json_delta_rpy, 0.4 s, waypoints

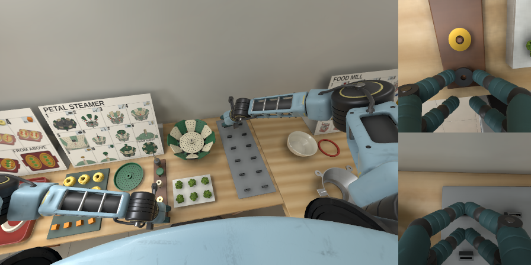R 570 -228 67, 42 1 -91, 4 -100 0, 0, tips 18 -5 131, 19 6 132, -19 6 131, -19 -5 131. L 196 135 31, -2 1 -100, -13 -99 0, 18, tips 19 16 131, 19 -18 131, -19 -14 130, -19 14 130. Base. Head -9 57. Camera 123 -11 705, 53 -8 -84, -15 -99 0

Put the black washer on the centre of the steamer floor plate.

{"right": {"position": {"x": -0.1, "y": 0.1, "z": 0.1}, "thumb": {"thumb_x": 0.0, "thumb_y": 6.2, "thumb_z": -2.6}, "index": {"index_x": 0.0, "index_y": -10.5, "index_z": -4.8}, "middle": {"middle_x": 0.0, "middle_y": -9.5, "middle_z": -4.1}, "ring": {"ring_x": 0.0, "ring_y": 9.1, "ring_z": -4.0}}, "left": {"position": {"x": -0.3, "y": 0.2, "z": 11.1}, "grip": 0.03, "thumb": {"thumb_x": 0.0, "thumb_y": -2.5, "thumb_z": -1.0}, "index": {"index_x": 0.0, "index_y": 4.6, "index_z": -1.5}, "middle": {"middle_x": 0.0, "middle_y": -1.4, "middle_z": 0.0}, "ring": {"ring_x": 0.0, "ring_y": 0.1, "ring_z": 0.3}}, "base": {"forward": -0.1, "left": 0.2, "turn_left": 0.0}, "head": {"pan": 0.1, "tilt": 0.0}}
